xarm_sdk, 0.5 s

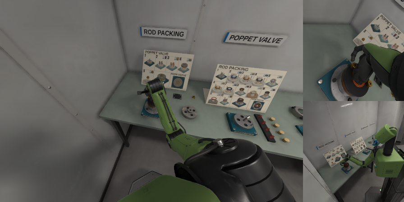R 569 -234 107, 2 0 -100, 96 -29 2, 8, tips 8 31 107, 28 62 108, 7 45 69, -10 42 62. Base. Head -26 49. Camera 120 -34 629, 59 -29 -75, -44 -90 0
arm.set_servo_cartesian([568.7, -234.2, 107.1, 179.1, -0.2, 73.4])
arm.set_gripper_position(68)
arm.move_thumb(7.9, 30.9, 106.7)
arm.move_index(27.8, 62.4, 108.3)
arm.move_middle(6.7, 44.7, 68.9)
arm.move_ring(-10.4, 41.9, 61.7)
base.move(0.0, 0.0, 0.0)
head.move(-25.9, 48.7)

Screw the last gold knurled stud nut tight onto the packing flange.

arm.set_servo_cartesian([568.8, -234.3, 106.8, 179.1, -0.1, 73.4])
arm.set_gripper_position(0)
arm.move_thumb(15.5, 42.7, 104.0)
arm.move_index(23.5, 49.3, 104.4)
arm.move_middle(6.7, 44.7, 69.0)
arm.move_ring(-10.4, 41.9, 61.0)
